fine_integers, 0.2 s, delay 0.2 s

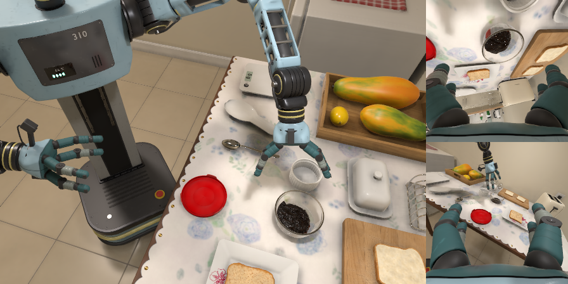R 415 -46 991, 43 89 -17, 87 -36 33, 112, tips 19 -66 131, 19 66 131, -19 66 131, -19 -66 131. L 603 376 905, 53 -17 -83, 59 78 21, 112, tips 19 82 121, 19 -81 121, -19 -81 121, -19 81 121. Camera 870 12 1543, -54 29 -79, 46 89 1
41472,-4563,99106,-15616,-13912,-16234,11170,1859,-6584,13116,1857,6568,13122,-1857,6568,13122,-1857,-6568,13122,60286,37563,90521,8893,23941,326,11170,1858,8238,12094,1857,-8110,12120,-1857,-8108,12120,-1857,8110,12120

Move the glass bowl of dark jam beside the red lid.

41451,-4535,99145,-15585,-13919,-16236,11170,1859,-6583,13116,1857,6567,13122,-1857,6567,13122,-1857,-6567,13122,65254,38101,85917,2424,26699,-394,11170,1858,8193,12151,1857,-8221,12019,-1857,-8221,12019,-1857,8222,12019
